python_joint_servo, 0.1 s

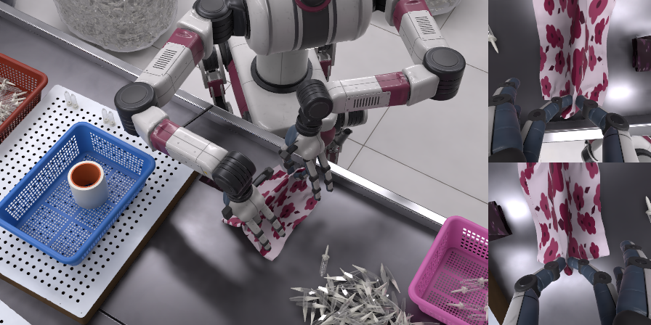R joints 127 47 100 85 -81 -98 5, 703 -268 74, -7 15 -99, 82 57 3, 0, tips 0 -14 145, 23 83 143, 0 3 147, -23 79 145. L joints 133 4 93 95 87 83 -54, 602 -122 73, 16 -17 -97, -82 -58 -4, 1, tips 0 17 144, 23 -82 143, 0 -1 145, -23 -85 142. Torso joints 24. Camera 1616 -486 1647, -56 13 -82, 23 97 0
right.servo_j([2.218, 0.815, 1.737, 1.477, -1.412, -1.714, 0.083])
right.gripper.move(0.000)
right.move_thumb(0.000, -0.014, 0.145)
right.move_index(0.023, 0.083, 0.143)
right.move_middle(0.000, 0.003, 0.147)
right.move_ring(-0.023, 0.079, 0.145)
left.servo_j([2.315, 0.068, 1.628, 1.651, 1.526, 1.456, -0.938])
left.gripper.move(0.001)
left.move_thumb(0.000, 0.017, 0.144)
left.move_index(0.023, -0.082, 0.143)
left.move_middle(0.000, -0.001, 0.145)
left.move_ring(-0.023, -0.085, 0.142)
torso.move(0.024)

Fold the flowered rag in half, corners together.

right.servo_j([2.278, 0.744, 1.733, 1.369, -1.407, -1.753, 0.055])
right.move_thumb(0.000, -0.007, 0.142)
right.move_index(0.023, 0.079, 0.145)
right.move_middle(0.000, -0.008, 0.142)
left.servo_j([2.349, 0.101, 1.665, 1.623, 1.547, 1.461, -0.995])
left.gripper.move(0.000)
left.move_thumb(0.000, 0.008, 0.140)
left.move_index(0.023, -0.078, 0.145)
left.move_middle(0.000, 0.015, 0.137)
left.move_ring(-0.023, -0.080, 0.145)
